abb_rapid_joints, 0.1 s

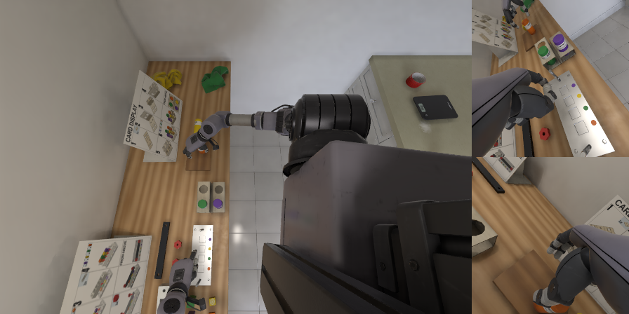R joints -9 33 77 -115 42 129, 404 -351 1003, -1 1 -100, 90 43 0, 68, tips 15 5 124, 24 88 125, 5 88 125, -11 40 66, -27 38 60. L joints -11 9 102 -147 83 105, 312 152 1036, -5 20 -98, -25 94 21, 0, tips 33 -78 95, 26 -110 121, 5 -40 64, -11 -37 59, -27 -36 54. Torso joints 768. Base. Camera 167 -53 1854, 5 -34 -94, -99 -14 0
T_ROB_R: MoveAbsJ [-9.3,32.7,76.6,-115.3,41.8,129.2], vmax, fine, tool0;
T_ROB_R: g_MoveTo 68.0;
T_ROB_R: Set_thumb [14.8,5.3,124.2];
T_ROB_R: Set_index [24.3,88.4,125.1];
T_ROB_R: Set_middle [5.0,88.4,125.2];
T_ROB_R: Set_ring [-11.3,40.4,66.0];
T_ROB_R: Set_little [-27.1,37.7,59.5];
T_ROB_L: MoveAbsJ [-11.2,9.2,101.6,-146.9,83.2,105.5], vmax, fine, tool0;
T_ROB_L: g_MoveTo 0.0;
T_ROB_L: Set_thumb [32.9,-78.3,94.8];
T_ROB_L: Set_index [26.5,-110.3,121.1];
T_ROB_L: Set_middle [5.0,-40.4,63.9];
T_ROB_L: Set_ring [-11.2,-37.0,58.7];
T_ROB_L: Set_little [-26.9,-36.3,54.2];
Set_torso [768.3];
Set_base [0.0,0.0,0.0];

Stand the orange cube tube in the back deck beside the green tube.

T_ROB_R: MoveAbsJ [-6.7,34.9,69.7,-109.0,40.3,123.9], vmax, fine, tool0;
T_ROB_R: g_MoveTo 71.0;
T_ROB_R: Set_thumb [14.8,3.8,124.2];
T_ROB_R: Set_index [24.3,89.6,125.1];
T_ROB_R: Set_middle [5.0,89.1,125.2];
T_ROB_R: Set_ring [-11.6,39.9,65.4];
T_ROB_R: Set_little [-27.3,37.6,59.6];
T_ROB_L: MoveAbsJ [-11.1,9.2,101.6,-146.9,83.3,105.5], vmax, fine, tool0;
T_ROB_L: Set_index [26.2,-110.4,121.1];
T_ROB_L: Set_middle [5.0,-40.6,63.7];
T_ROB_L: Set_ring [-11.0,-37.1,58.6];
T_ROB_L: Set_little [-26.8,-36.3,54.1];
Set_base [0.0,-0.3,0.0];
